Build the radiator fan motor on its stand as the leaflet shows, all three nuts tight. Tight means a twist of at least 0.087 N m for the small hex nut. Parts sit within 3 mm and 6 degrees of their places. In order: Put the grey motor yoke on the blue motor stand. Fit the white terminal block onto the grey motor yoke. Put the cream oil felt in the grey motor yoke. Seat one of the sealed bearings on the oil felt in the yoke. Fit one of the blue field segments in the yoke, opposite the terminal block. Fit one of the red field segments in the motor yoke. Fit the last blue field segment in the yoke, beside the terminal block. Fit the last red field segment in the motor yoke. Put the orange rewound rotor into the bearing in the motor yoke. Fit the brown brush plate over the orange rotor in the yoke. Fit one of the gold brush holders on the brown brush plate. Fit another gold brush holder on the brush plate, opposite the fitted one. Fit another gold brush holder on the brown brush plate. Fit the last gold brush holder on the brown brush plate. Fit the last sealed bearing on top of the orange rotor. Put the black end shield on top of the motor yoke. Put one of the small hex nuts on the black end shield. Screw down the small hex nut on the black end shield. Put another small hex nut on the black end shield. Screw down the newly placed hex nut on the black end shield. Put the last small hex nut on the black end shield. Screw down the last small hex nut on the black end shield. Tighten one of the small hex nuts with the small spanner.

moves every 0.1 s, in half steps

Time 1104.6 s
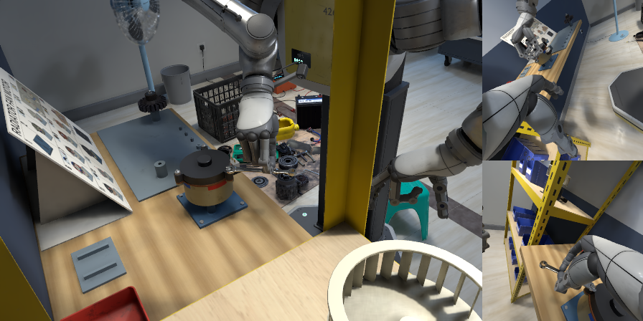C534 R509612405510598481471485406000t518543623i520560624m507549568r489547561e451516478 L571626389500600500595500468104t509510633i526388634m507388635r489457571e666537400

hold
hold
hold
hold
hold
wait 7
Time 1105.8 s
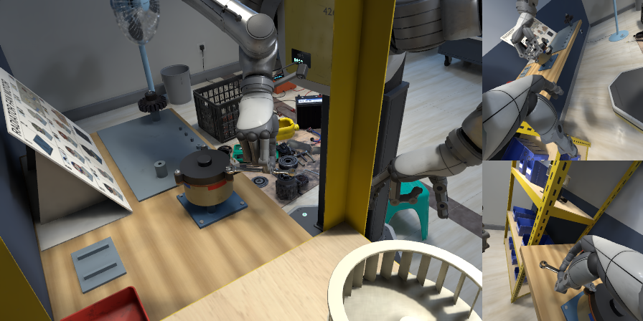C534 R509612405510598481471485406000t518543623i520560624m507549568r489547561e451516478 L571626389500600500595500468104t509510633i526388634m507388635r489457571e666537400

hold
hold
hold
R499498502500502500500
R500498500500504500500
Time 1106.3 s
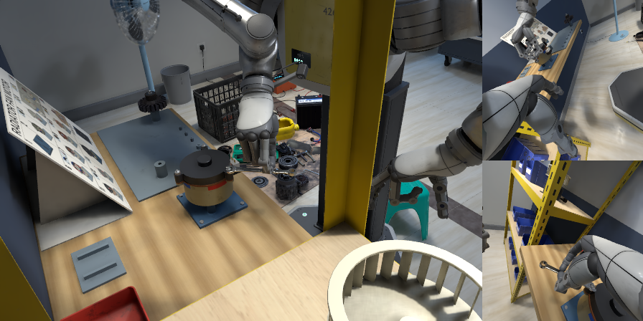C534 R509612405510598481471485406000t518543623i520560624m507549568r489547561e451516478 L571626389500600500595500468104t509510633i526388634m507388635r489457571e666537400

R500498498500506500500
R500498498500506500500
R500498500500506500500
R500498500500506500500
R500498498500506500500
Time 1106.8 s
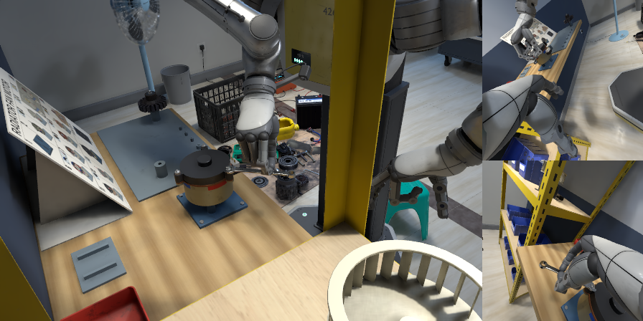C534 R508612404509598481465485407000t518543623i520560624m507549568r489547561e453517477 L571626389500600500595500468104t509510633i526388634m507388635r489457571e666537400

R500498498499506502500
R500498500499506502500
R498498500500506500500
R498498499500506500500
R500498498500506500500
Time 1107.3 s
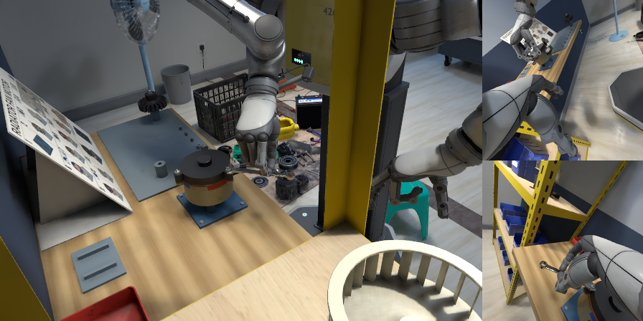C534 R508612403507598480460484410000t518543623i520560624m507549568r489547561e454517475 L571626389500600500595500468104t509510633i526388634m507388635r489457571e666537400

R500498498500506500500
hold
hold
hold
hold
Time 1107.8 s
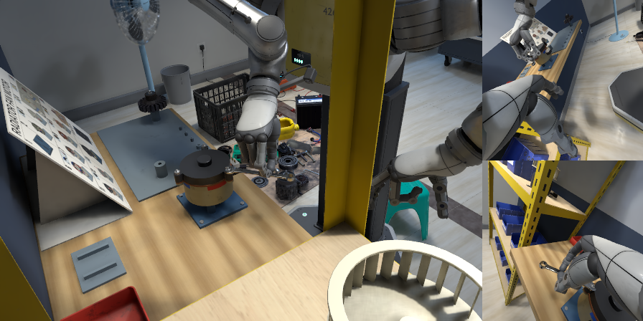C534 R508612402507598480458485411000t518543623i520560624m507549568r489547561e455517475 L571626389500600500595500468104t509510633i526388634m507388635r489457571e666537400

hold
hold
hold
hold
hold
hold
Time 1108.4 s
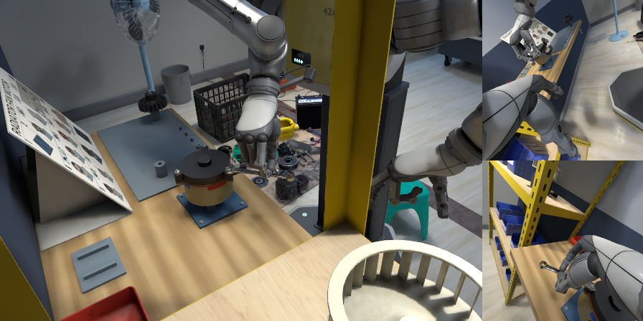C534 R508612402507598480458485411000t518543623i520560624m507549568r489547561e455517475 L571626389500600500595500468104t509510633i526388634m507388635r489457571e666537400

R498498500500504500500
R498498499500508500500
R498498499500508500500e512498491
R498498499500508500500
R498498499500508500500
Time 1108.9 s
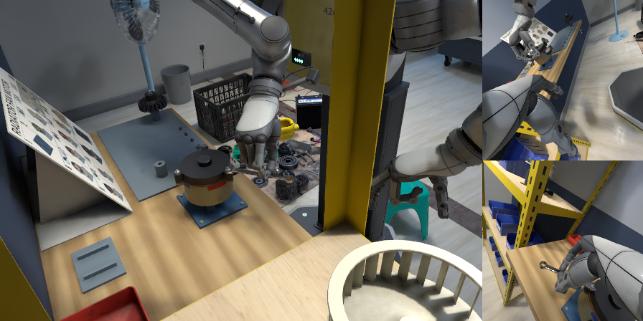C534 R508612401506598480452485413000t518543623i520560624m507549568r489547561e457516473 L571626389500600500595500468104t509510633i526388634m507388635r489457571e666537400

R498498499500508500500
R497498497500508500500
R497498497500508500500
R498498499500506500500
R498498500498506500500
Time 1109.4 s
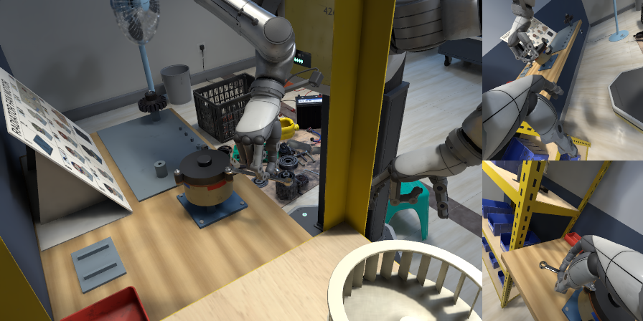C534 R507612400505598479447485417000t518543623i520560624m507549568r489547561e458517472 L571626389500600500595500468104t509510633i526388634m507388635r489457571e666537400

hold
R501498504500498500500
hold
hold
hold
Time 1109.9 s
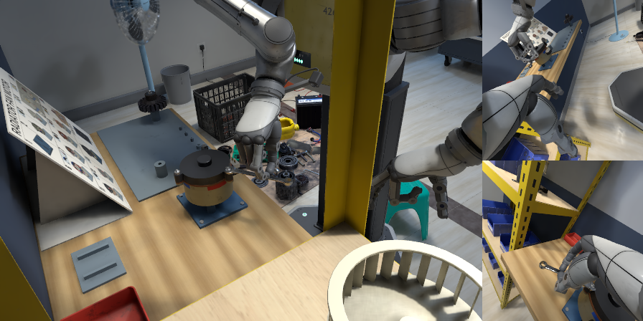C534 R507612400505598479447485417000t518543623i520560624m507549568r489547561e458517472 L571626389500600500595500468104t509510633i526388634m507388635r489457571e666537400

hold
hold
hold
hold
hold
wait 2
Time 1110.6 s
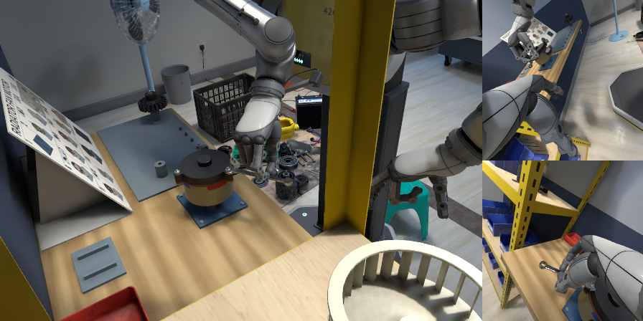C534 R507612400505598479447485417000t518543623i520560624m507549568r489547561e458517472 L571626389500600500595500468104t509510633i526388634m507388635r489457571e666537400

hold
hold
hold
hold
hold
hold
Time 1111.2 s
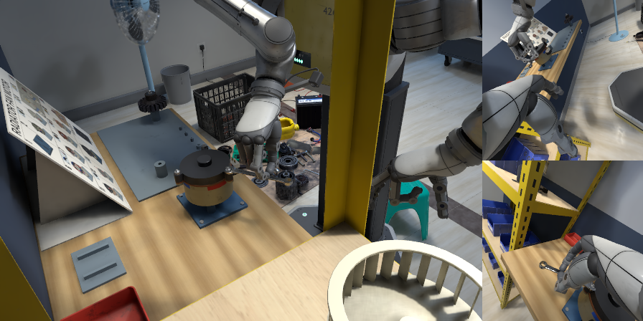C534 R507612400505598479447485417000t518543623i520560624m507549568r489547561e458517472 L571626389500600500595500468104t509510633i526388634m507388635r489457571e666537400

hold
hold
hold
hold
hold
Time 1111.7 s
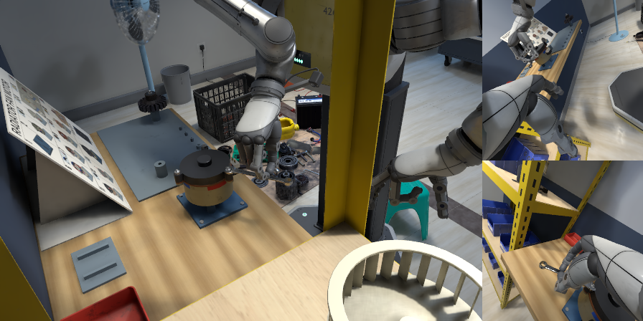C534 R507612400505598479447485417000t518543623i520560624m507549568r489547561e458517472 L571626389500600500595500468104t509510633i526388634m507388635r489457571e666537400

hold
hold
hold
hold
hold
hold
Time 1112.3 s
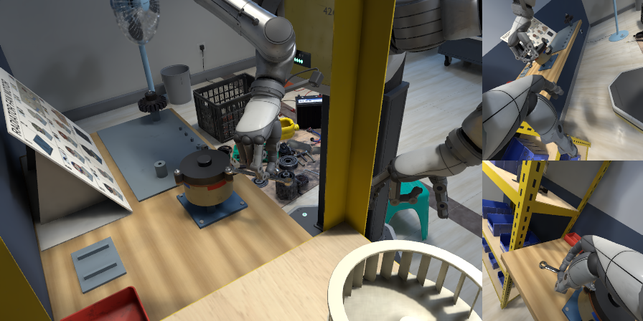C534 R507612400505598479447485417000t518543623i520560624m507549568r489547561e458517472 L571626389500600500595500468104t509510633i526388634m507388635r489457571e666537400

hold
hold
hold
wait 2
R499498502
R498498500500502500500
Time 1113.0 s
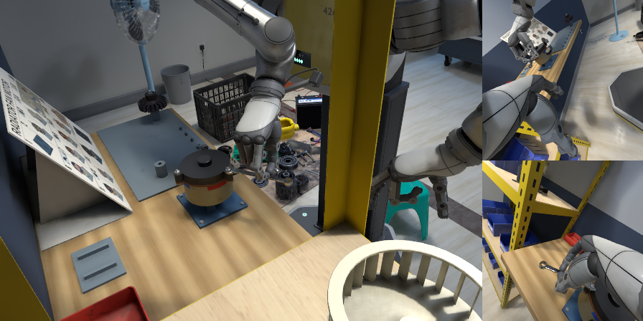C534 R507612400505598479447485417000t518543623i520560624m507549568r489547561e458517472 L571626389500600500595500468104t509510633i526388634m507388635r489457571e666537400

R498498499500506500500
R497498497500506500500
R497498497500506500500
R498498499500506500500
R498498499500504500500
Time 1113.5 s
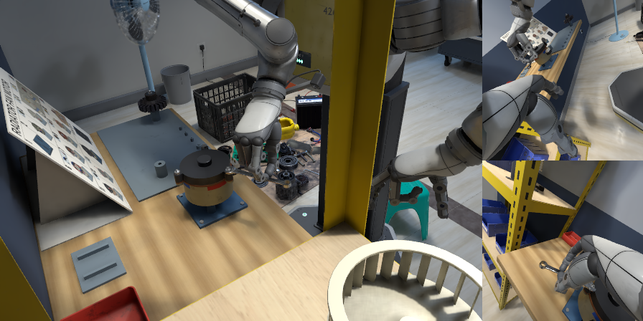C534 R506612399504598479443485419000t518543623i520560624m507549568r489547561e460517471 L571626389500600500595500468104t509510633i526388634m507388635r489457571e666537400

R498498499500504500500
R498498500500506500500
R498498499500506500500
R498498499500506500500
R498498499500506500500
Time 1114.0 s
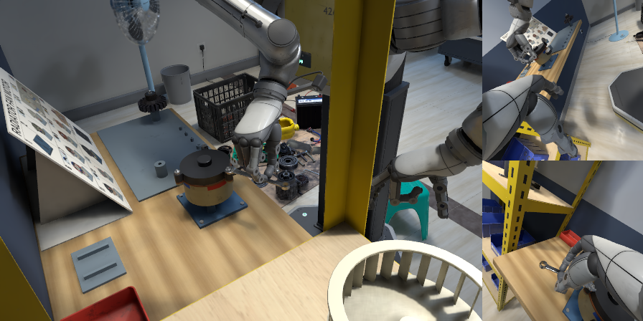C534 R506612398503598479439485422000t518543623i520560624m507549568r489547561e461518470 L571626389500600500595500468104t509510633i526388634m507388635r489457571e666537400

R498498499
R498498499500504500500
R498500499500506500500
hold
hold
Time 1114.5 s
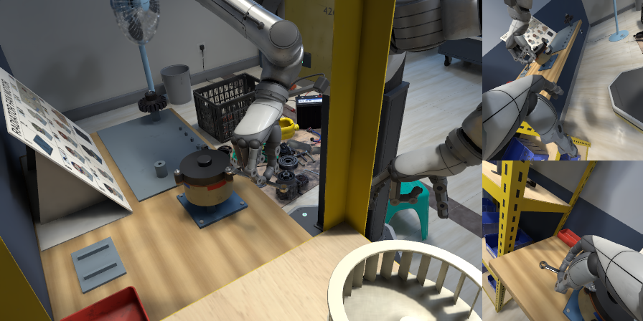C534 R505612397502598479436485425000t518543623i520560624m507549568r489547561e462518469 L571626389500600500595500468104t509510633i526388634m507388635r489457571e666537400

hold
hold
hold
hold
hold
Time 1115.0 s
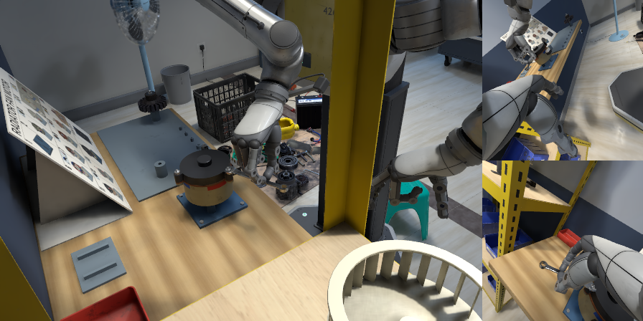C534 R505612397502598479436485425000t518543623i520560624m507549568r489547561e462518469 L571626389500600500595500468104t509510633i526388634m507388635r489457571e666537400

hold
hold
hold
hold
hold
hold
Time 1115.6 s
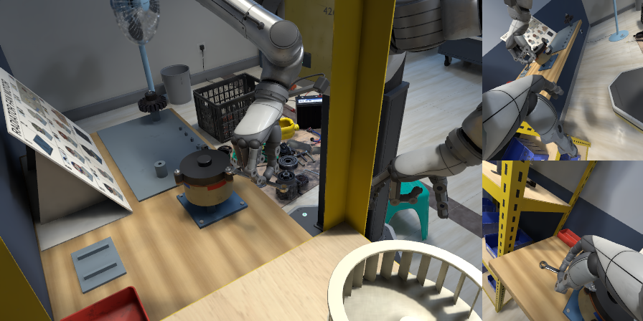C534 R505612397502598479436485425000t518543623i520560624m507549568r489547561e462518469 L571626389500600500595500468104t509510633i526388634m507388635r489457571e666537400

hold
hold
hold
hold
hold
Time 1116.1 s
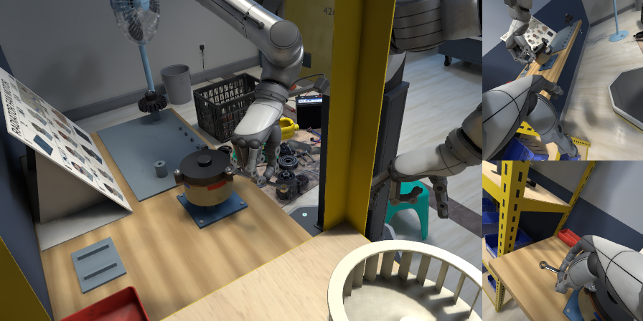C534 R505612397502598479436485425000t518543623i520560624m507549568r489547561e462518469 L571626389500600500595500468104t509510633i526388634m507388635r489457571e666537400

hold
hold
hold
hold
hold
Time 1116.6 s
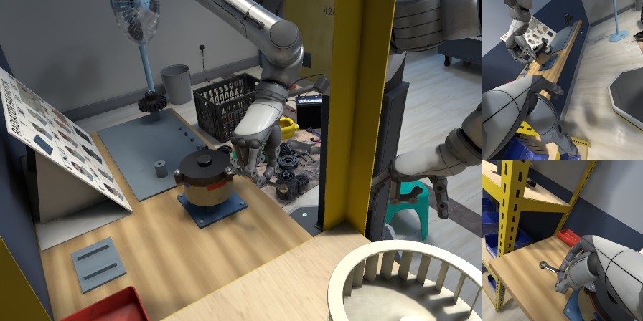C534 R505612397502598479436485425000t518543623i520560624m507549568r489547561e462518469 L571626389500600500595500468104t509510633i526388634m507388635r489457571e666537400

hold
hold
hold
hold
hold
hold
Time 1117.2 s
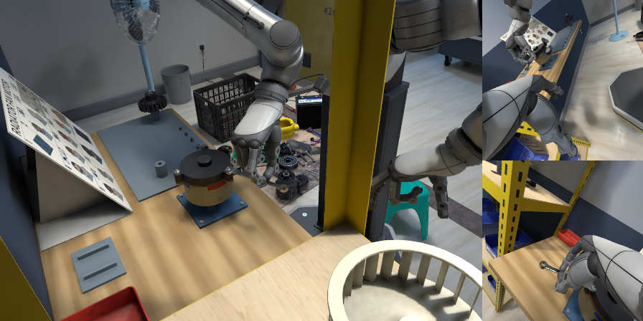C534 R505612397502598479436485425000t518543623i520560624m507549568r489547561e462518469 L571626389500600500595500468104t509510633i526388634m507388635r489457571e666537400

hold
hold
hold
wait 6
R501498504498498500500
R501498504498494500500
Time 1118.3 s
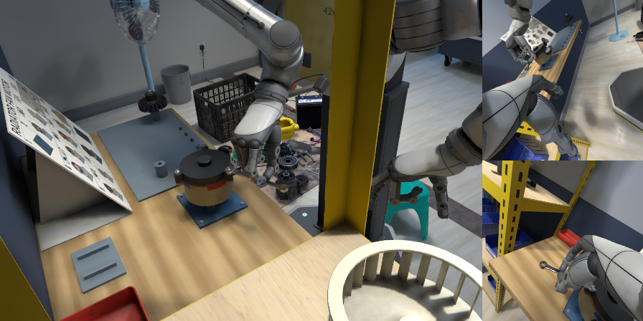C534 R505612397502598479436485424000t518543623i520560624m507549568r489547561e462518469 L571626389500600500595500468104t509510633i526388634m507388635r489457571e666537400

R501498506500494500500
R501498506500494500500
R501498506500494500500
R501498506500494500500
R503498505500496500500
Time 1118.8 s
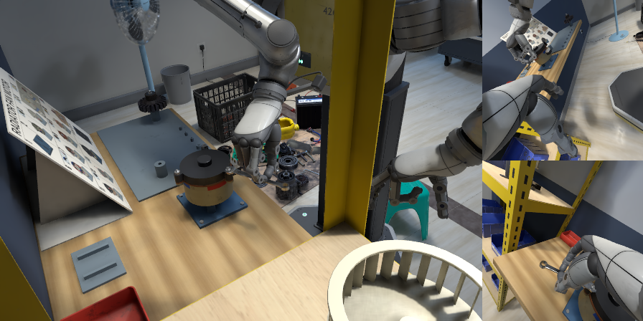C534 R506612398503598479441485421000t518543623i520560624m507549568r489547561e460518470 L571626389500600500595500468104t509510633i526388634m507388635r489457571e666537400

hold
R503496503
R503496503
R505498503
R504498501
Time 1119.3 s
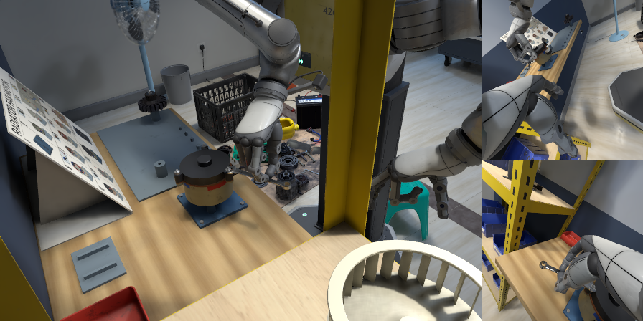C534 R507612398503598479441485421000t518543623i520560624m507549568r489547561e460518470 L571626389500600500595500468104t509510633i526388634m507388635r489457571e666537400

R504498501
R504498501
R506498500
R506498500
R506498500
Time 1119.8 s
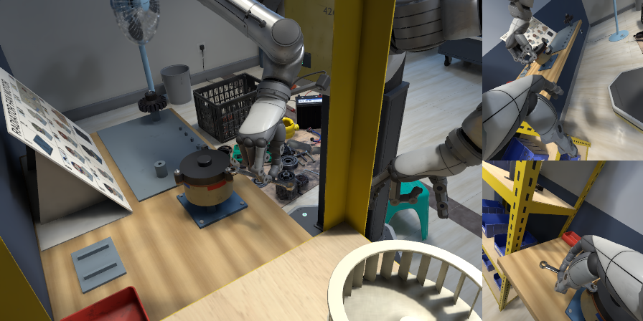C534 R508612398503598479441485421000t518543623i520560624m507549568r489547561e462518469 L571626389500600500595500468104t509510633i526388634m507388635r489457571e666537400

R504496501
R502496501
hold
R501498504
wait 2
R500494502
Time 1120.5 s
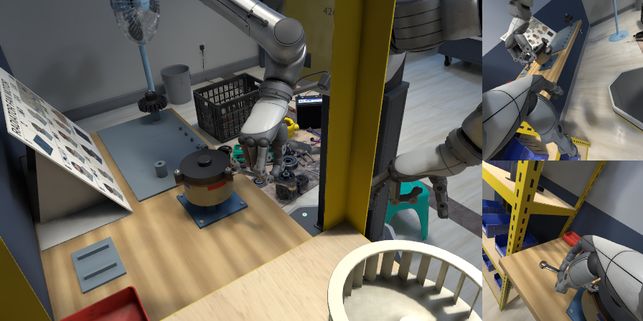C534 R509611397503598479441485421000t518543623i520560624m507549568r489547561e462518469 L571626389500600500595500468104t509510633i526388634m507388635r489457571e666537400

R502486501
R502480501
R500476502
R500478500
R500482500
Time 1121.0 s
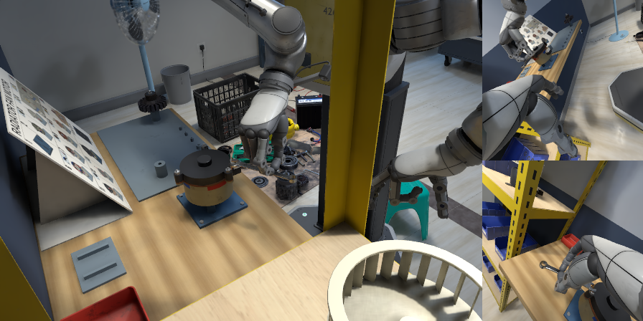C534 R509607397503598479441485421000t518543623i520560624m507549568r489547561e462515470 L571626389500600500595500468104t509510633i526388634m507388635r489457571e666537400

R498486500
R496492499
R494496500500502500500
R492496500500504500500
R485496500500506500500
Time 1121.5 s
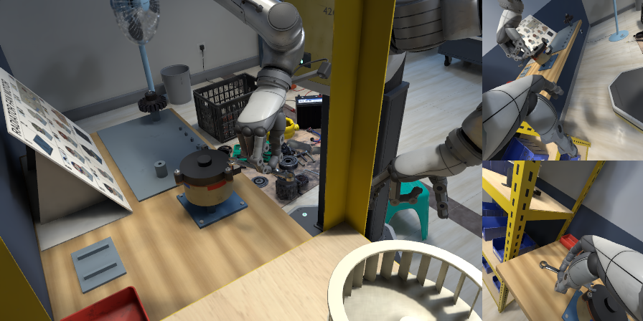C534 R508605396503598479440485422000t518543623i520560624m507549568r489547561e462514471 L571626389500600500595500468104t509510633i526388634m507388635r489457571e666537400

R479498499
R475500500500504502500
R471498501499506502500
R469498500
R468498498500504500500
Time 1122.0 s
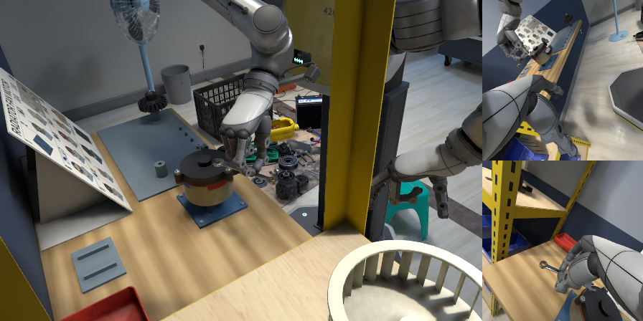C534 R500605395501598479436484424000t518543623i520560624m507549568r489547561e459515473 L571626389500600500595500468104t509510633i526388634m507388635r489457571e666537400

R464498497500506500500
R462498497
R465498499500504502500
R465496500500506502500
R467496500498506500500
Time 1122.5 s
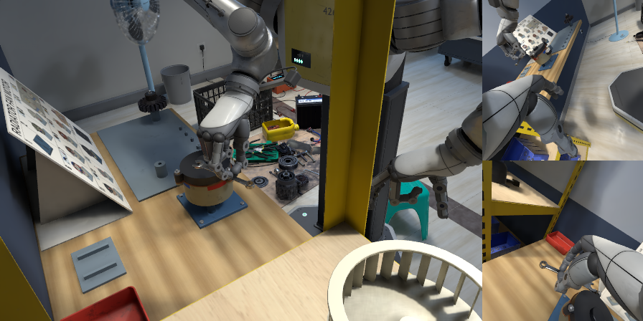C534 R490605393500598479433484428000t518543623i520560624m507549568r489547561e455515476 L571626389500600500595500468104t509510633i526388634m507388635r489457571e666537400

R469498501498506500500
R472498503
R476498502500504502500
R480498503500506500500
R486498503
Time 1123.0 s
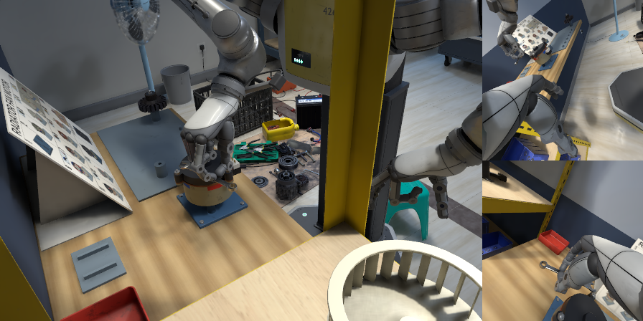C534 R483605393499598479430484431000t518543623i520560624m507549568r489547561e452516478 L571626389500600500595500468104t509510633i526388634m507388635r489457571e666537400

R491498504500504500500e504496499
R493500506
R498504507499502502500
R498510507
R500514506500500500500
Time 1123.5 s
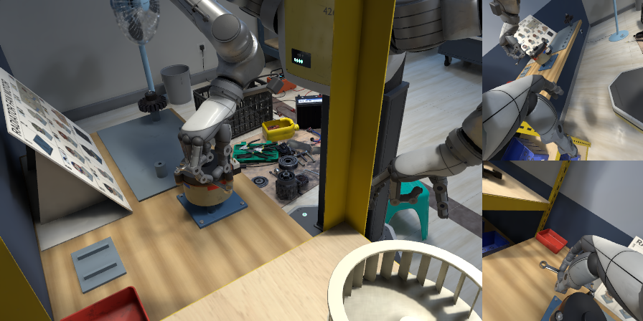C534 R481607394497598479428483432000t518543623i520560624m507549568r489547561e452516478 L571626389500600500595500468104t509510633i526388634m507388635r489457571e666537400

R500518506
R500520506
R500518506
R501510506
hold
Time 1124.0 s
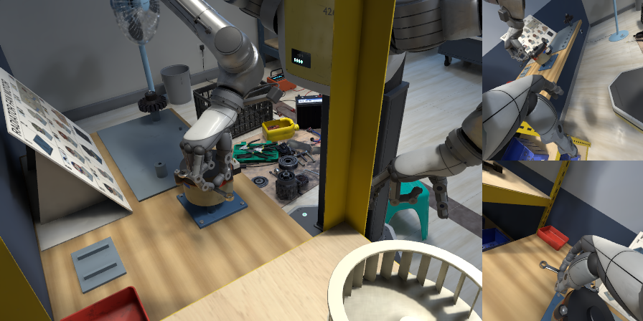C534 R482612395498598479428484432000t518543623i520560624m507549568r489547561e451519477 L571626389500600500595500468104t509510633i526388634m507388635r489457571e666537400

hold
R499498502
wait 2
R501498504
hold
R499498504
R499500504
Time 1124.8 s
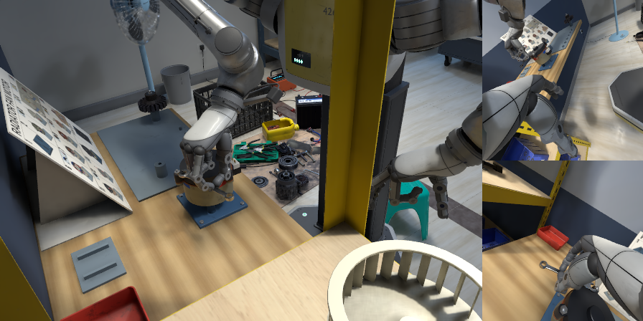C534 R481612395498598479428484432000t518543623i520560624m507549568r489547561e451519477 L571626389500600500595500468104t509510633i526388634m507388635r489457571e666537400

R500500506
R500500506500500502500
R499500504
R499500504
hold
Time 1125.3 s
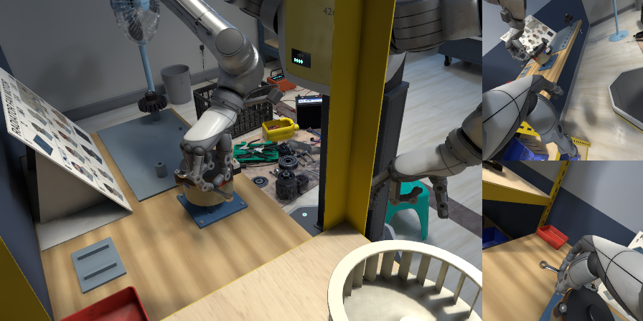C534 R481612395497598479429483432000t518543623i520560624m507549568r489547561e451519477 L571626389500600500595500468104t509510633i526388634m507388635r489457571e666537400

hold
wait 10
R499498504
R497498505
R497498505
R497498505
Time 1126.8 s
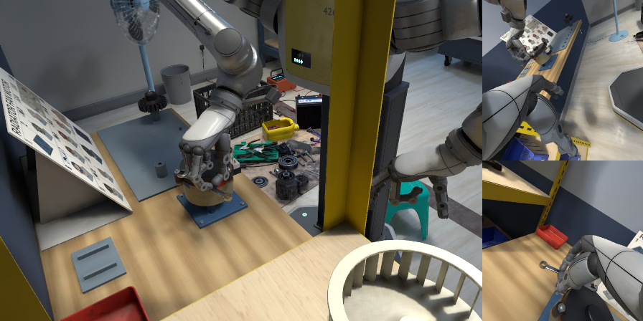C534 R480612396497598479429483432000t518543623i520560624m507549568r489547561e451519477 L571626389500600500595500468104t509510633i526388634m507388635r489457571e666537400

R497498505
hold
R499498504
R497498505
hold
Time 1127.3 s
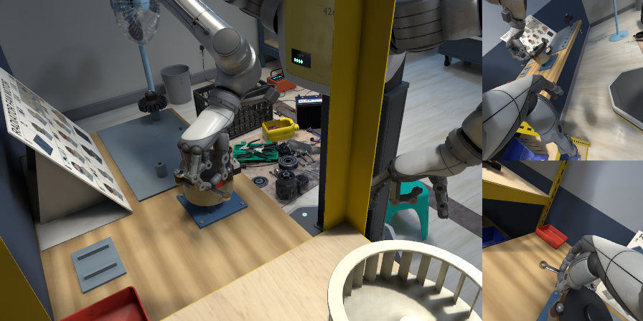C534 R480612396497598479429483432000t518543623i520560624m507549568r489547561e450519478 L571626389500600500595500468104t509510633i526388634m507388635r489457571e666537400

R497498505
R497498505
R497498505
R497498505
R497498505
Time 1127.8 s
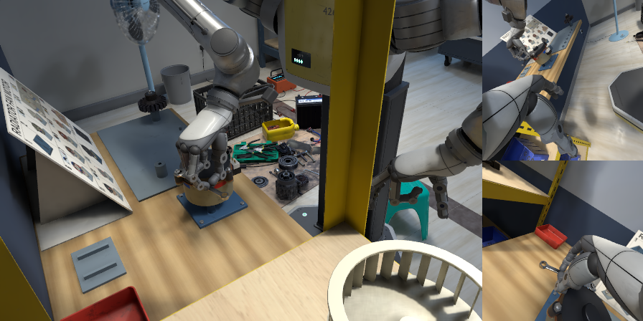C534 R479612397497598479429483432000t518543623i520560624m507549568r489547561e450519478 L571626389500600500595500468104t509510633i526388634m507388635r489457571e666537400

R497498505
hold
hold
hold
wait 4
R499498502
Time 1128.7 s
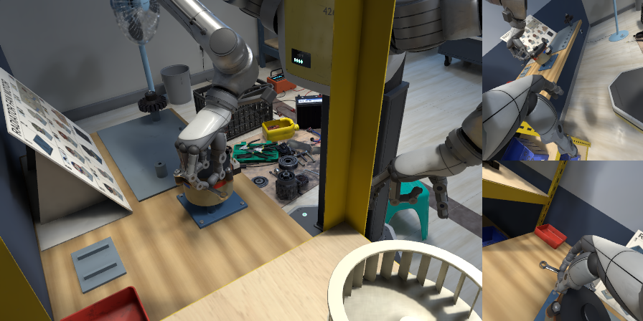C534 R479612397497598479429483432000t518543623i520560624m507549568r489547561e450519479 L571626389500600500595500468104t509510633i526388634m507388635r489457571e666537400

R498498500500502500500
R496498501500506500500
R498498499500508500500
R498498499500508500500
R498498499500508500500
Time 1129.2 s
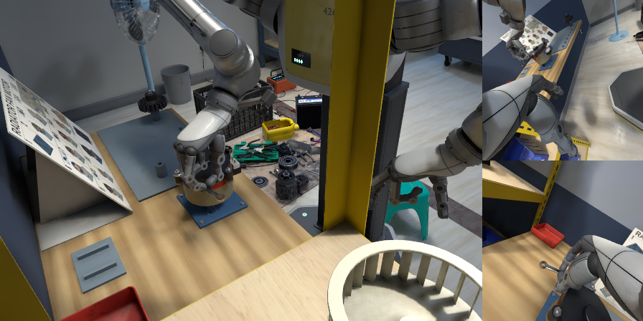C534 R478613396496598480425484436000t518543623i520560624m507549568r489547561e450519477 L571626389500600500595500468104t509510633i526388634m507388635r489457571e666537400

R496498501498508500500
R496498501498508500500
R496498499500506500500
R496498499500508500500
R496498499500508500500
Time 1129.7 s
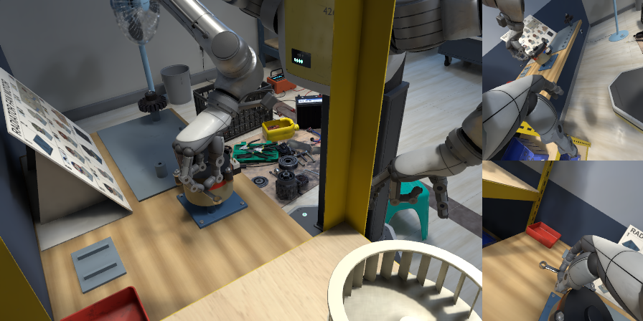C534 R477612395494598480420483442000t518543623i520560624m507549568r489547561e452520476 L571626389500600500595500468104t509510633i526388634m507388635r489457571e666537400

R496498499500508500500
R496498501500506500500
hold
R499498502
R501498504
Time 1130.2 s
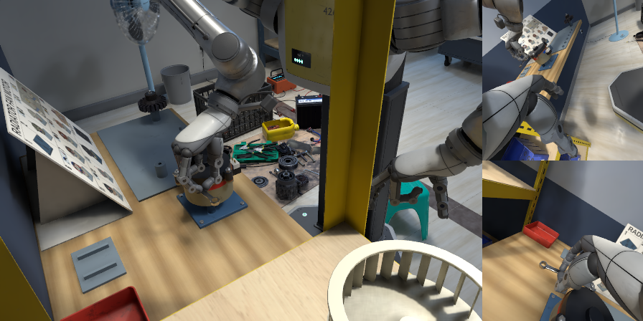C534 R476613394494598480418483445000t518543623i520560624m507549568r489547561e453520475 L571626389500600500595500468104t509510633i526388634m507388635r489457571e666537400

hold
hold
hold
hold
hold
hold
R499498502
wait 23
R499498502500502500500
R498498500500504500500
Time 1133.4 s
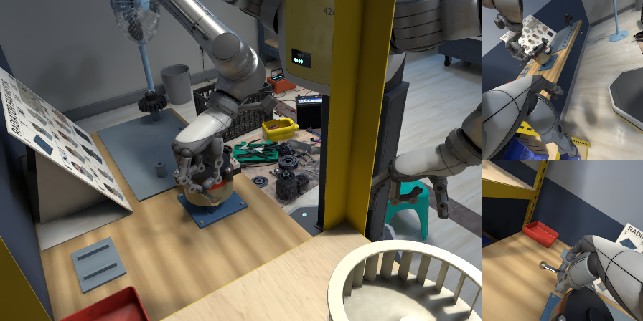C534 R476613394493598480418483445000t518543623i520560624m507549568r489547561e453520475 L571626389500600500595500468104t509510633i526388634m507388635r489457571e666537400

R498498500500506500500
R498498500500506500500
R498498500500504500500
R496498501500504500500
R496498501500506500500
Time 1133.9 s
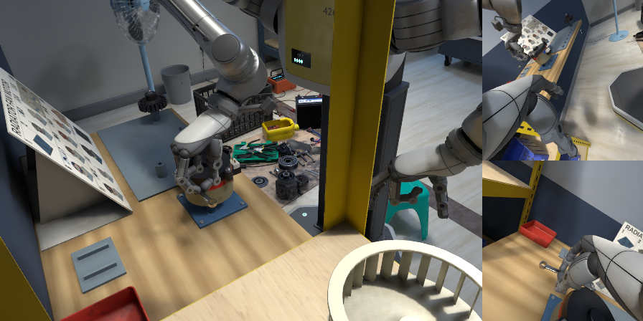C534 R475613394492598481415483449000t518543623i520560624m507549568r489547561e454521474 L571626389500600500595500468104t509510633i526388634m507388635r489457571e666537400

hold
R499496502498504500500
R496496501498504500500
R496498501500504500500
R499500502500504500500
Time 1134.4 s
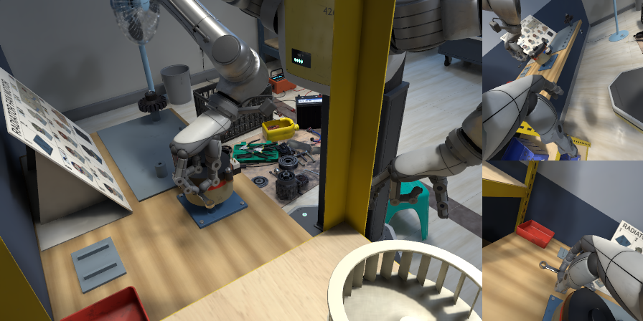C534 R475612393492598481413483453000t518543623i520560624m507549568r489547561e454521473 L571626389500600500595500468104t509510633i526388634m507388635r489457571e666537400

R499498502
hold
hold
hold
hold
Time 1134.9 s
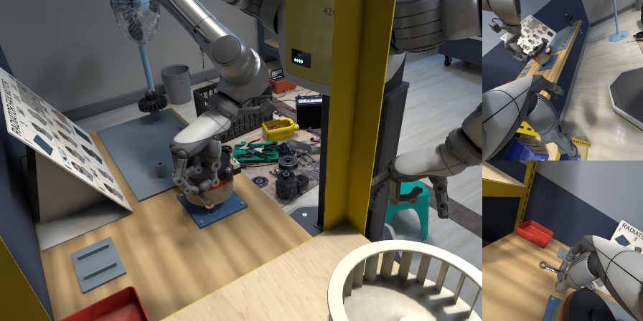C534 R474612393491598480413483453000t518543623i520560624m507549568r489547561e454521473 L571626389500600500595500468104t509510633i526388634m507388635r489457571e666537400

hold
hold
hold
hold
hold
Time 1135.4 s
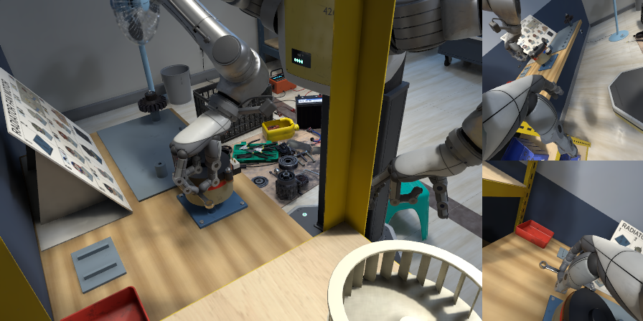C534 R474612393491598480413483453000t518543623i520560624m507549568r489547561e454521473 L571626389500600500595500468104t509510633i526388634m507388635r489457571e666537400

hold
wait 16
R499498502500502500500
hold
R498498500500504500500
hold
